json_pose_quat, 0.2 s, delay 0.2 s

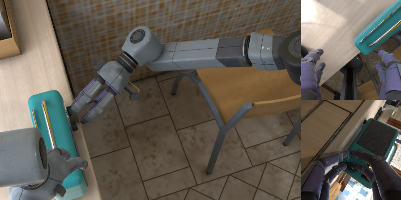R 725 -244 948, 28 91 -30, -39 40 83, 1, tips 22 -13 172, 22 7 171, -22 19 175, -22 -22 175. L 621 -3 1125, 0 0 -100, 0 -100 0, 151, tips 22 88 176, 22 -88 176, -22 -88 176, -22 88 176. Camera 388 82 1961, 16 -40 -90, -89 -44 4
{"right": {"position": [0.725, -0.244, 0.948], "rotation": [0.235, -0.087, 0.803, 0.541], "gripper": 0.001, "thumb": [0.022, -0.013, 0.172], "index": [0.022, 0.007, 0.171], "middle": [-0.022, 0.019, 0.175], "ring": [-0.022, -0.022, 0.175]}, "left": {"position": [0.621, -0.003, 1.125], "rotation": [0.000, -1.000, 0.000, 0.000], "gripper": 0.151, "thumb": [0.022, 0.088, 0.176], "index": [0.022, -0.088, 0.176], "middle": [-0.022, -0.088, 0.176], "ring": [-0.022, 0.088, 0.176]}}

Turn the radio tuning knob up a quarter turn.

{"right": {"position": [0.724, -0.244, 0.951], "rotation": [0.207, -0.052, 0.786, 0.580], "middle": [-0.022, 0.006, 0.170], "ring": [-0.022, -0.007, 0.170]}, "left": {"position": [0.620, -0.003, 1.126]}}
